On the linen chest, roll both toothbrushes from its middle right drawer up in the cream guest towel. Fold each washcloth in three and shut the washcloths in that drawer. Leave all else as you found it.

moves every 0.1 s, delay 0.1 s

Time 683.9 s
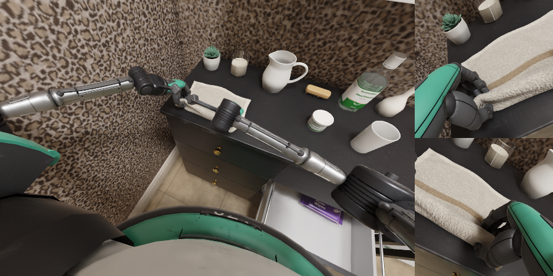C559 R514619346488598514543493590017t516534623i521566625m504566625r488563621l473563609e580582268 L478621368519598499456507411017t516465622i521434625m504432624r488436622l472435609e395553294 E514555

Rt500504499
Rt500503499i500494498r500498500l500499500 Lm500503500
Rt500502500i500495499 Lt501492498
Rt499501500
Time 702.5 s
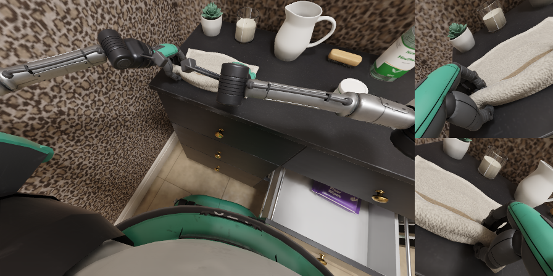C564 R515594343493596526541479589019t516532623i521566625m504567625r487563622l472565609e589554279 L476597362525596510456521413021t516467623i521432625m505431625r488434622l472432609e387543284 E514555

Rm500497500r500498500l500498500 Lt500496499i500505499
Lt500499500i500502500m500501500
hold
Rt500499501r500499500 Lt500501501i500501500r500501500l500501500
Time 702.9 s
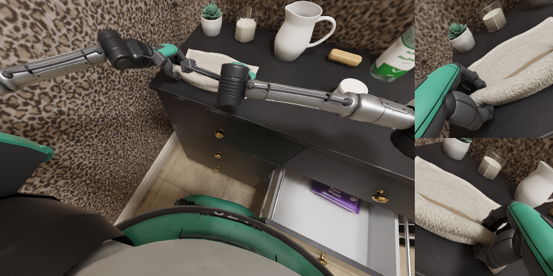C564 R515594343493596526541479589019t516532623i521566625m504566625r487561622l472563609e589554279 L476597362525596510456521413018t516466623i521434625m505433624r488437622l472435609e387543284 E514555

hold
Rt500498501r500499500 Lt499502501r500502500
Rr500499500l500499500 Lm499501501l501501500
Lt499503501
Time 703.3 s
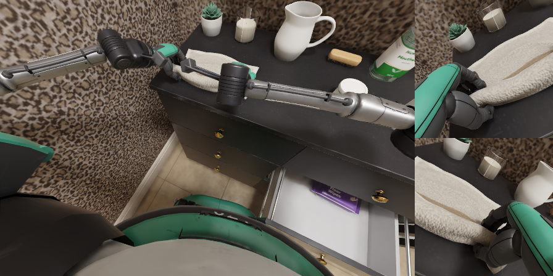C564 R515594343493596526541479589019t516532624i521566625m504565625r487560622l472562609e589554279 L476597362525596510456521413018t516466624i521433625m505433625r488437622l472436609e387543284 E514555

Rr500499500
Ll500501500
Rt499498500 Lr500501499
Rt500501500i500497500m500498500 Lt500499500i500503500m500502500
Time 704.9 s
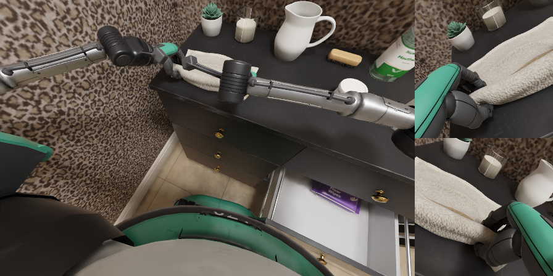C564 R515594343491597523542482589014t516534624i521564626m504562625r487558622l473559609e590554279 L476597362524597507456517412013t516464623i521435625m504436625r488440621l473438609e387543285 E514555

R503497504489501508500 L501497505488499504500l500501500
R503496504488501508500 L502496505486500504500r500501500e513500518
R503496505488500507500e501495501 L502496505486500505500t500496499
R502496505488500507500e500494502 L502496505487500506500
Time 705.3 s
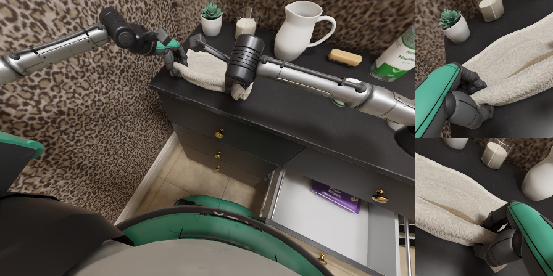C564 R515593344481598509544501590013t515533624i521563626m504560625r487556622l473558609e591554278 L477596363519598490456500410014t516465624i521436625m504437625r488440621l472439609e392544290 E514555

R503496505487501507500t500506499m500498500 L502496504487499506500
R502497504487501507500 L502498504487499506500
R502497505488500507500r500499500l500499500 L503497505487500506500
R503497506488500507500t500503499i500498500 L503498505487500506500
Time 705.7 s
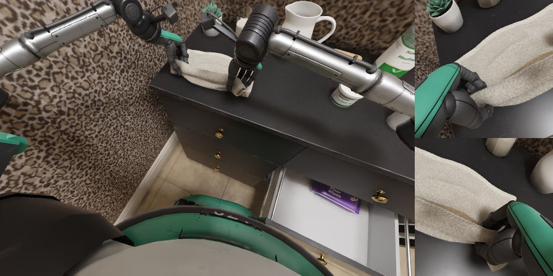C564 R516591345471595491543521588006t515537623i521559625m504558625r487556622l473558609e590552279 L477594364512595472458479412013t516465623i521436625m504437625r488441621l472439609e399545298 E514555

R503498506487500506500m500499500r500498500l500498500 L503497505487500506500m500501500
R503498505487500506500 L503498505487500507500i500503500
R503498505487500506500i500497499 L503498506487500507500t500496499i500504500
R503498506488501506500 L503498506487500506500
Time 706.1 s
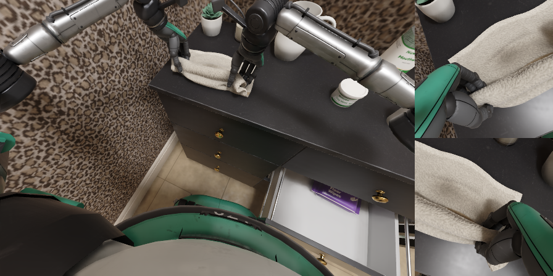C564 R517590347462589474540541582005t515538623i521559625m504558625r487554622l473556609e587552281 L478593366503589454460459418013t515464623i521436625m505438625r488441621l472439609e409545306 E514555

R503498506488501506500 L503499505487500506500t500494499i500505499m500502500r500501500l500501500
R503498505488500506500 L503499504487500507500t501493498
R503499505487500507500 L502499505487500507500t501491497i499506498m500503499r500502500l500502500
R502499505487500507500 L502500505487500506500t501490497i499507498
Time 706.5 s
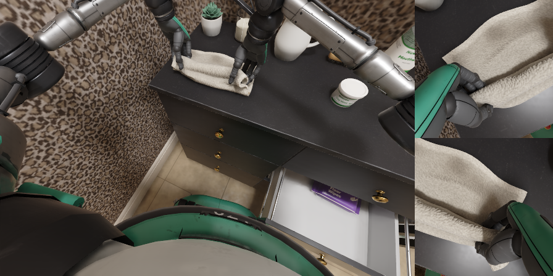C564 R517590348455579458535559573004t515538623i521558625m504557625r487554622l473556609e583551283 L479593367495578438465441428011t515464624i521437625m505439625r488442621l472440609e421543312 E514555

R503500505487501506500 L503500504487500506500t501489497i499508498m500503499
R502500504488501505500 L503500503488501506500t501491497i500507498m500502500
R502500503490500505500t500502500 L502500503489501506500t501493498r499501500l500501500
R501500502492500504500 L501500503491500505500t500495498
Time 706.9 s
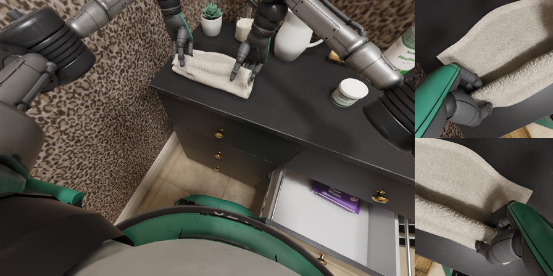C564 R518589350448565445530575560003t515539623i521557624m504557625r487554622l473556609e576550286 L480592369489565425471425440007t515461623i521438625m504439625r488443621l472441609e437541317 E514555

R502500502494500503500m500499500 L501500501494500504500t501493498i500507498
R501500501496500502500r500499500l500499500 L501500500496500502500t500494498i500506498
R500499500498500501500 L500500500
hold
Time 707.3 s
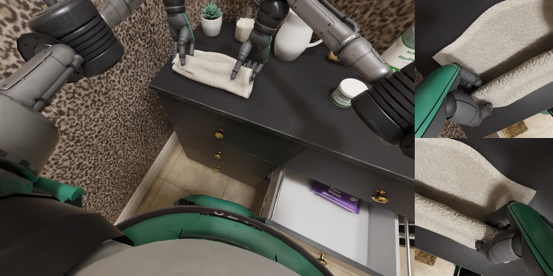C564 R518589351445556438525582552002t515539623i521557624m504557625r487554622l473555609e571548288 L480592369486556418475418448007t516461623i521438625m504440625r487444621l472442609e450539318 E514555

Rt500501500
Ri500499500
hold
hold
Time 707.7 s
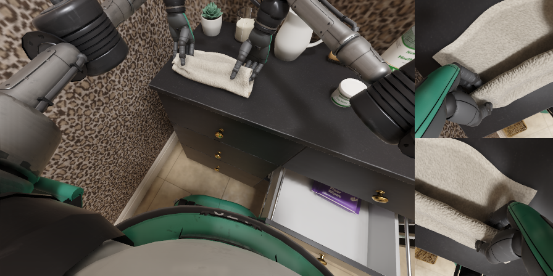C564 R518589351445556438525582552002t515539623i521557625m504556625r487553622l472555609e571548288 L480592369486556418475418449007t516461623i521438625m504440625r487444621l472442609e452538318 E514555

R499500498r500499500 L499500498
R498500496499500500500m500499500 L498500496499500501500
R497500494498500501500 L497500494i499507498m500502499
R497500493498500501500l500499500 L497500493498500501500i499506498
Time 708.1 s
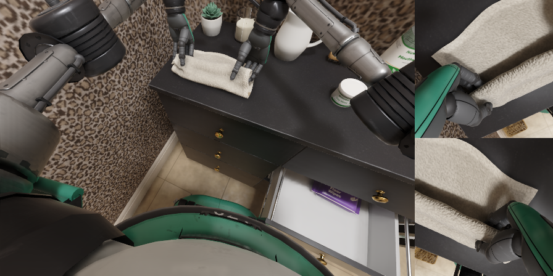C564 R518589350445556438525582551002t515539623i521557625m504556625r487552622l472555609e571548288 L479592369485555418475418449007t516461623i521438625m504440625r487444621l472442609e450539318 E514555

R496501492498500501500 L496501492i499507498
R496501491 L496501491498500500500i500506498
R496501491 L496500491499500500500i500507498
R496500491i500498500 L496500491i500506499
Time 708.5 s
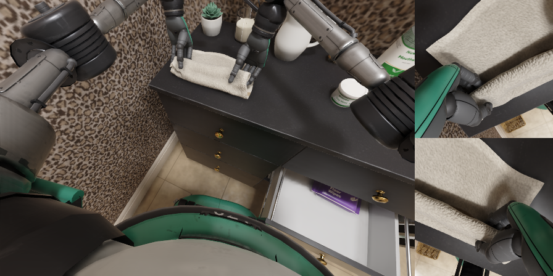C564 R517589347444553437524584549002t515539623i521557625m504556625r487552622l472554609e573550287 L478592365485553417476416451007t515461623i521438625m504441625r487444621l472442609e444541318 E514555

R496500493 L497500493
R497500495 L497500495t501493498i500507498
R498501497t500499500i500499500m500501500r500502500l500502500e504499499 L499500497501500499500t501496499i500506498r500501500l500501500
R499502498502500499500t500497500i500502500m500503500r500506500l500506500 L499501498502500499500t500498500i500505499
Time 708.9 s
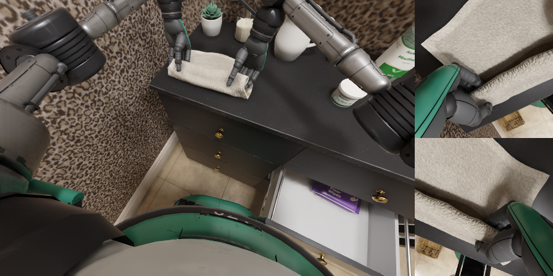C564 R515589344444554437524584549002t515539623i521557625m504556625r487552622l472554609e575552286 L477592363485553417476416451006t515460623i521438626m504442624r487444621l472442609e438542317 E514555

R500502499504500498500t500493501i500505500m500506500r500510500l500509500 L500502499504500498500t500501500i499503499m500499501r500499500l500499500
R500501499506500497500t500496501i500503500m500504501r500507500l500506500 L500502499506500497500t500504501i499501500m500497501r500495500l500495500e484499497
R499501499508500497500t500495500i500504500m500504500r500506500l500506500 L500502499508500496500t500507501i500499500m500495501r500493500l500493500
R499501499509499496500t500497500m500503500 L499500499509500496500i500499500
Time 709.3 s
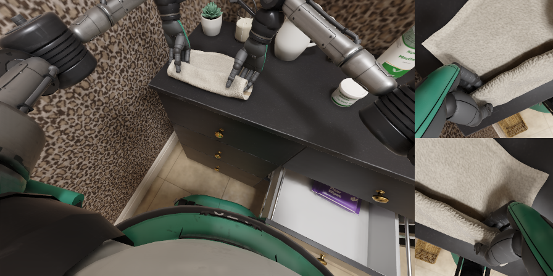C564 R515590343445558440526580553011t515534624i521560625m504560625r487560622l472561609e577552285 L477594362486558420474420447008t515463624i521439626m504442624r487443621l472441609e433543316 E514555

R500502499509499495500t500497500i500503500m501504500l500503500 L499501499510500495500t500505500i500498500m499494501r500496500l500496500
R500501500510500495500t500498500m500505501r500502500l500502500 L499501500510500495500t500502500r501497501
R500501500510500495500m500506501r500502500 L500501500510500495500t500502500m499493502r501496501l500498500
R500500499510500495500t500498500i500501500m500506501r500503500l500502500 L500501500510500495500t500502500i500498500m500492502r500495501l500498500
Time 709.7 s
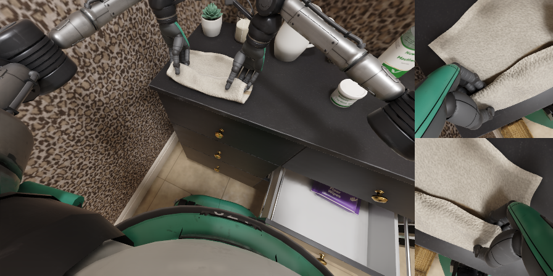C564 R515591344450569448531570564017t515531624i521563625m504562624r487563622l472565609e581553283 L477594362490569429469430436016t515469624i521437626m504440624r487438621l472435609e423544313 E514555

R500500499510500495500 L499502500510500495500i500499500m500492502
R500501499510500495500t500498500i500502500m500506501r500503500l500502500 L499502500510500495500t500502500i500498500m500492501r500496500l500498500
R500501500510500495500m500505501r500501500 L499502500510500495500r500496500
R500501500510500495500t500497500i500503500m500507501r500503500l500503500 L499502500510500495500t500502500i500498500m500492501r500495500l500498500
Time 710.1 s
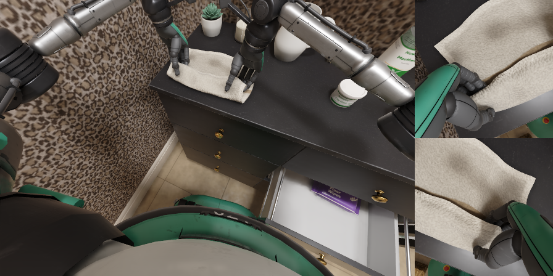C564 R515592344455580460536557574021t515529624i521565625m504566625r487566622l472567609e585553282 L477595363495580440464443426021t515471624i521435626m504435625r488434622l472433609e415545310 E514555

R500501500510500495500 L500502500510500494500t500502500i500498500m500492501r500495500l500498500
R500501500510499495500t500497500i500503500m500507501r500505500l500503500 L500502500510500494500t500503500i500498500m500492501r500495501l500497500
R500502500510499495500t500497500m500506501 L500502500510500495500t500503500i500497500m500492501r500494501l500497500
R500502501510500495500t500497500i500503500m500508501r500506500l500503500 L500503500510500495500t500503500m500493501
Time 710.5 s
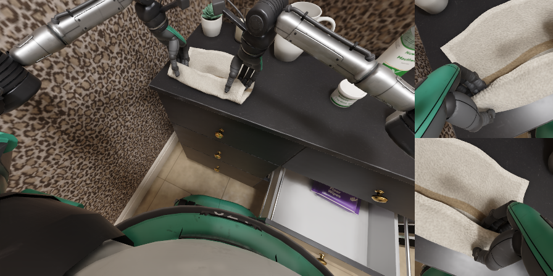C564 R515592344462588472540543581027t515526624i521568625m504569625r488568621l472570609e588553280 L477595363502588453460457419027t515474624i521433626m504430625r488431621l472430609e407546305 E514555

R500502501510500495500t500497500r500505500l500503500 L500503501510500495500t500503500i500497500m500492501r499493500l501497500
R500502501510500495500t500497500i500503500m500508501r500506500l500504500 L500503501510500495500t500503500i500497500
R501502502510500495500t500496500i500503500m499508501r500506500l500504500 L500503502510500495500t500504500i500496500m500492501r499492500l500496500
R501502502510500495500i500503500m499507501r500506500 L500502502509500495500
